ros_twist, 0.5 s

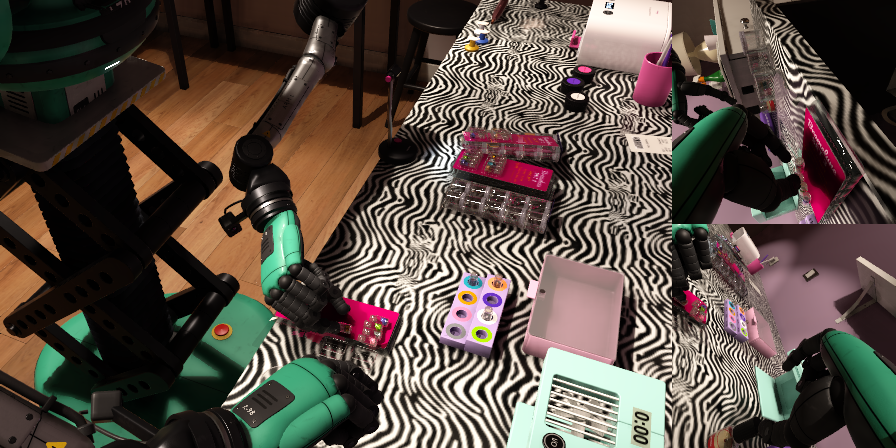R 558 -319 114, 48 32 -82, 24 85 47, 40, tips 15 9 125, 15 84 126, 6 43 74, -10 40 66, -22 40 60. L 470 -135 34, 84 2 -55, -2 100 0, 6, tips 15 -32 124, 15 -62 125, 6 -44 74, -10 -40 66, -22 -39 59. Camera 658 -595 614, -28 70 -66, 93 37 0

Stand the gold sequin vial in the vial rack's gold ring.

right_twist: {linear: {x: 0.000, y: 0.000, z: 0.000}, angular: {x: 0.00, y: 0.00, z: 0.00}}
right_gripper: {position: 0.039}
right_thumb: {thumb_x: 0.000, thumb_y: 0.000, thumb_z: 0.000}
right_index: {index_x: 0.000, index_y: 0.000, index_z: 0.000}
right_middle: {middle_x: 0.000, middle_y: 0.000, middle_z: 0.000}
right_ring: {ring_x: 0.000, ring_y: 0.000, ring_z: 0.000}
right_little: {little_x: 0.000, little_y: 0.000, little_z: 0.000}
left_twist: {linear: {x: -0.003, y: 0.001, z: -0.015}, angular: {x: 0.00, y: 0.00, z: 0.00}}
left_gripper: {position: 0.006}
left_thumb: {thumb_x: 0.000, thumb_y: 0.000, thumb_z: 0.000}
left_index: {index_x: 0.000, index_y: 0.000, index_z: 0.000}
left_middle: {middle_x: 0.000, middle_y: 0.000, middle_z: 0.000}
left_ring: {ring_x: 0.000, ring_y: 0.000, ring_z: 0.000}
left_little: {little_x: 0.000, little_y: 0.000, little_z: 0.000}
